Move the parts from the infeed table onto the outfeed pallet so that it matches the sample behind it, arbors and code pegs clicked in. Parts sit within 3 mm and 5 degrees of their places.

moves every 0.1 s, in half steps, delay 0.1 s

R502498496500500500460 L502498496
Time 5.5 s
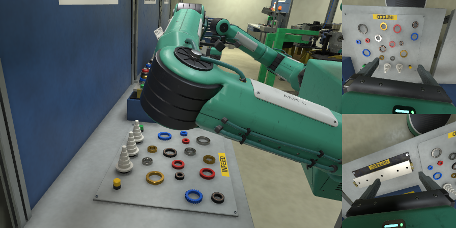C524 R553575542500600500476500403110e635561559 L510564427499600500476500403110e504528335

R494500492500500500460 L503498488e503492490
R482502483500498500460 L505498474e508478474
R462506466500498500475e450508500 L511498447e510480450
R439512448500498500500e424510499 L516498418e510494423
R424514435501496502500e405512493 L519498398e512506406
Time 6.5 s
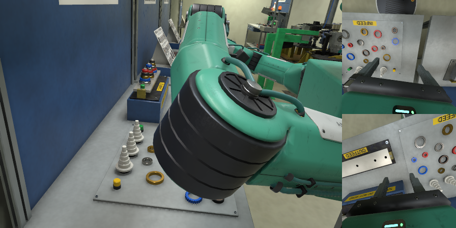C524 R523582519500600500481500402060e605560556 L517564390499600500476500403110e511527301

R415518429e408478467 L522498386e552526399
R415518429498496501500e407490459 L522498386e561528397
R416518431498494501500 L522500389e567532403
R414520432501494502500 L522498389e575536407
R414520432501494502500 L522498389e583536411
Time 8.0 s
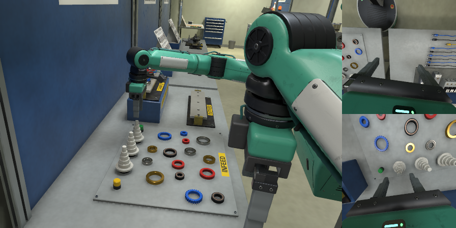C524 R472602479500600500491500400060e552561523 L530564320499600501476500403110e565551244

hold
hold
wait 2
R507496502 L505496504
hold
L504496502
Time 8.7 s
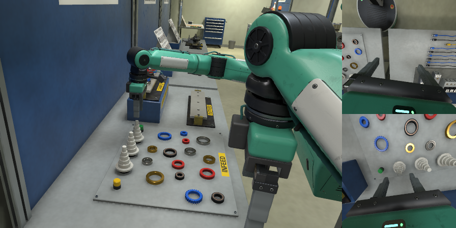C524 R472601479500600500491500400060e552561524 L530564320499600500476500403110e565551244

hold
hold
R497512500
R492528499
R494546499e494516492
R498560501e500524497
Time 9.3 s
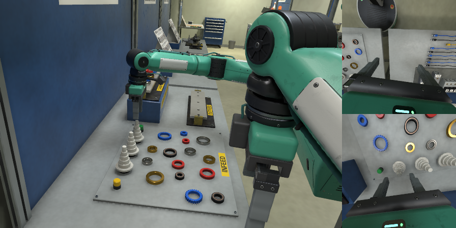C524 R471604478500600500491500400060e552562523 L530563320499600500476500403110e565551244

R501566502500500500500e499530496
R503566500
R503558500
R504550502
R504532502
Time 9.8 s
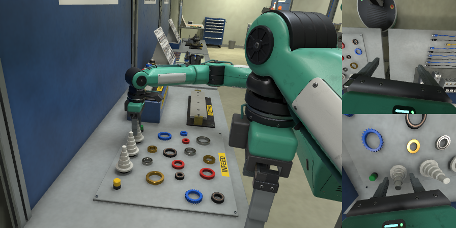C524 R470620478500600500491500400060e552570522 L530564320499600500476500403110e565551244

R504516502
hold
hold
R501498502500500500460
R501498502500500500460
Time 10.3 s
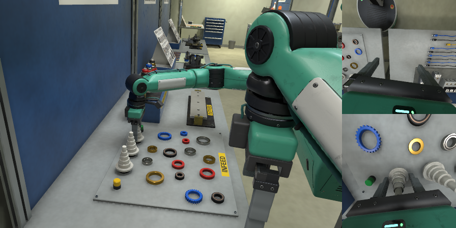C524 R470627478500600500491500400060e553572522 L530563320499600500476500403110e565551244

R503498500500500500460
R503498500500500500490
R503498500498500501490
R503498500498500501490
hold
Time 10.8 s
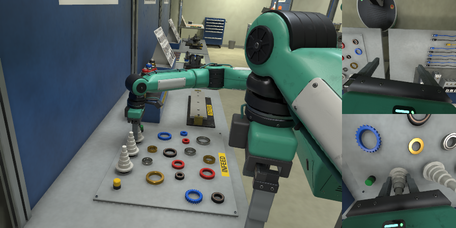C524 R470627478500600500491500400041e553572522 L530564320499600500476500403110e565551244

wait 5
R502498499
hold
hold
R502476499
R506452501
R520426507e506466515
R542416519500500500500e521458532
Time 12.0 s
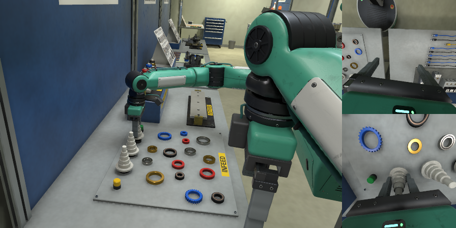C524 R470622478500600500491500400041e553570523 L530564320500600500476500403110e565551244

R568432534
R591460545
R601482549
R603494551
R601498555
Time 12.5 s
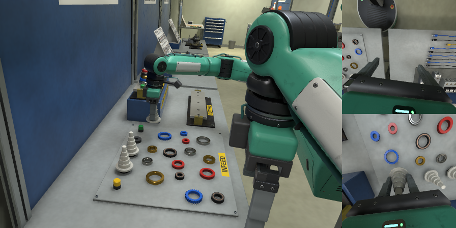C524 R489608487499600500491500400041e567564538 L530563320499600500476500403110e565551244

R597498560
R590500570e594494549
R579500583e594492542
R565498594e592488536
R552498601 Le501496502
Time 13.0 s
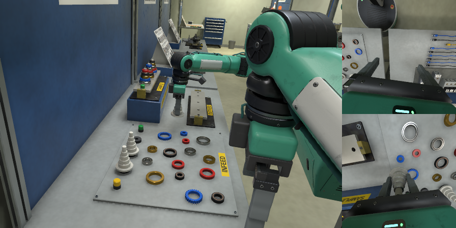C524 R514608505499600500491500400041e593564552 L530563320499600500476500403110e565551244

R542498603
R536498605
R534500607
R532498606
R532498606
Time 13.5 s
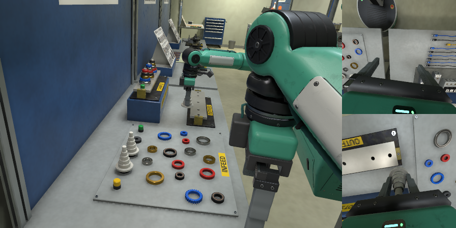C524 R525608533500600499491499400041e614561558 L530563320499600500476500403110e566551244

R533498605
R533498605
R533496605
R533498608502500499500
R532498606
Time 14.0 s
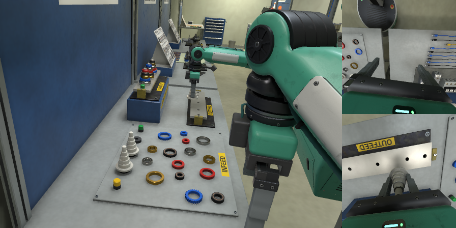C524 R534608563500600499491499400041e626561559 L530563320499600500476500403110e566551244

R533498605
R533496605
R532500603e498494501
R529504598
R522514576
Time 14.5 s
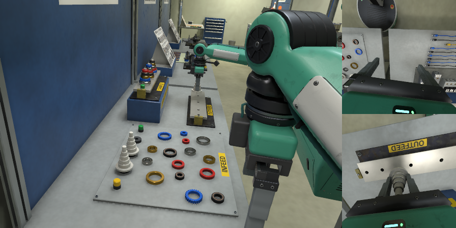C524 R543609592500600499491499400041e629560559 L530563320499600500476500403110e565551244

R516524548
R508524524
R502516506
R500508497
hold
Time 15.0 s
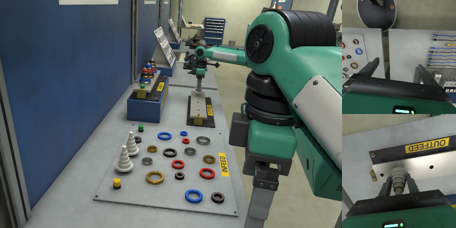C524 R546614605500600500491500400041e627561559 L530563320499600500476500403110e565551244

hold
hold
hold
hold
R500496497
hold
R500496497
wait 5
R503498498
R502504499
R502508499
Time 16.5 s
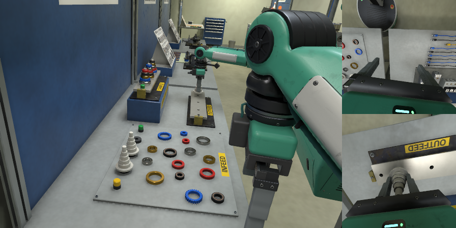C524 R546615604500600500491500400041e627561559 L530563320499600500476500403110e565551244

R502508499
R502508499
R502508499
R502508499
R502508499
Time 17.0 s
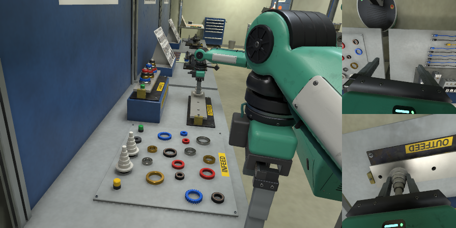C524 R546618605500600500491500400041e627562559 L530563320499600500476500403110e565551244

R500512497
R499514498
R500510497
R500510497
R499514498
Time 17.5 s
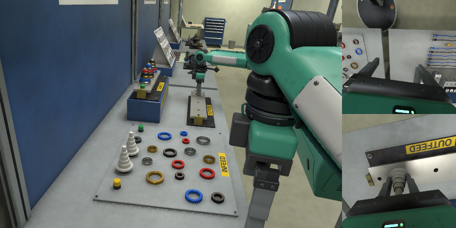C524 R546620605500600500491500400041e627562559 L530563320499600500476500403110e565551244

R499520498
R500498500
R499498498
hold
hold
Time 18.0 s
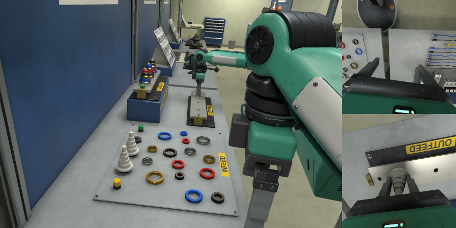C524 R546620605500600500491500400041e627562559 L530564320499600500476500403110e565551244

hold
hold
R498496497
R498494497
hold
hold
hold
R498490497
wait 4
R500496497500500500500
hold
hold
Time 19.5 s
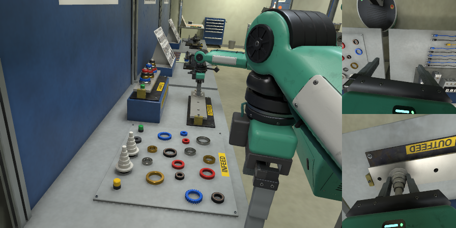C524 R546620605501600500491500400041e627562559 L530563320499600500476500403110e565551244

hold
R502496499
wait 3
R502498499500500500515
R502498499500500500513
hold
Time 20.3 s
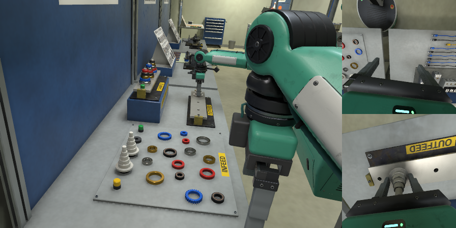C524 R546620605501600500491500400054e627562559 L530563320499600500476500403110e565551244

hold
R500492497
R500476497
R499456498
R499434498
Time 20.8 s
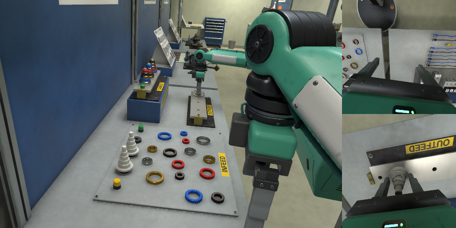C524 R546617605501600500491500400054e627562559 L530563320499600500476500403110e565551244

R499420496
R500420490
R496428478
R485450446
R477472415500500500506
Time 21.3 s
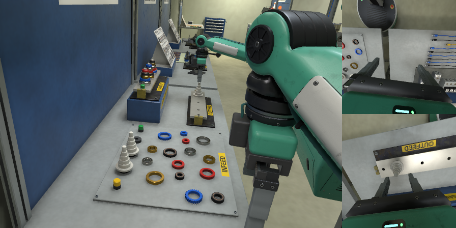C524 R545598601500600500491500400054e626559559 L530563320499600500476500403110e565551244

R473488400
R471494394
R472498392498500501500e494496502
R472500392
R470500390
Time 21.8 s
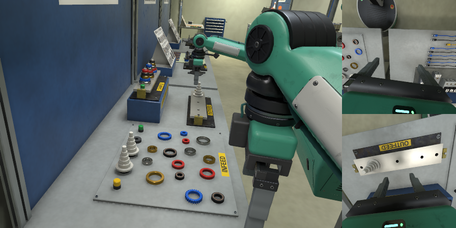C524 R537595574500600500491501400060e627559559 L530563320499600500476500403110e565551244

R470500390
R470498390
R472500392
R470500393e452498496
R470498393
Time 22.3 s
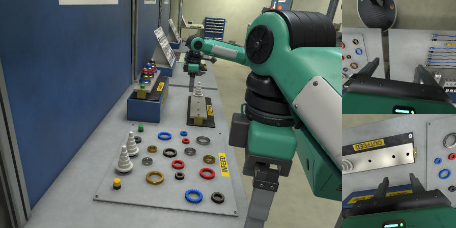C524 R528596544500600500491500400060e619560559 L530563320499600500476500403110e565551244

R472496392
R472500392
R470500396
R465498396
R459498398
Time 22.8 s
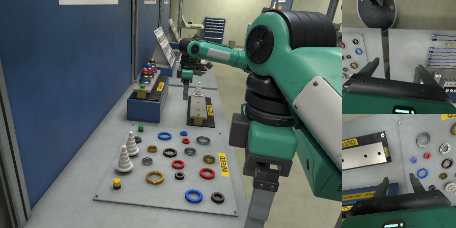C524 R519596515500600500491500400060e602561556 L530563320499600500476500403110e565551244

R453500400e412498466
R445500406
R439500411
R431502417
R426502421
